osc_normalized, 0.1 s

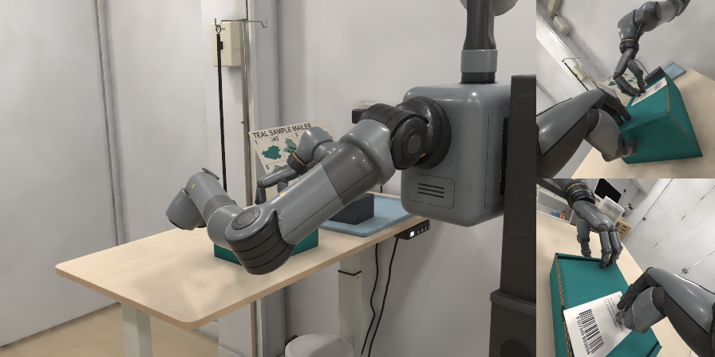R 588 83 979, 8 9 -99, 69 72 12, 2, tips 17 32 123, 24 51 125, 6 51 125, -13 52 121. L 570 221 960, 28 -46 -84, -43 72 -54, 37, tips 17 -21 123, 26 -73 124, 6 -75 124, -15 -73 121. Base. Camera -587 1022 1392, 76 -61 -21, -63 -78 -3

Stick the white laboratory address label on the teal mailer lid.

[-0.034, -0.007, -0.014, 0.000, 0.000, 0.000, 1.00, 0.000, 0.011, 0.000, 0.000, 0.000, 0.000, 0.000, 0.000, 0.000, 0.000, 0.000, 0.000, 0.000, 0.000, 0.000, 0.000, 0.000, 0.000, 0.28, 0.000, 0.000, 0.000, 0.000, 0.000, 0.000, 0.000, 0.000, 0.000, 0.000, 0.000, 0.000, 0.000, 0.000, 0.000]
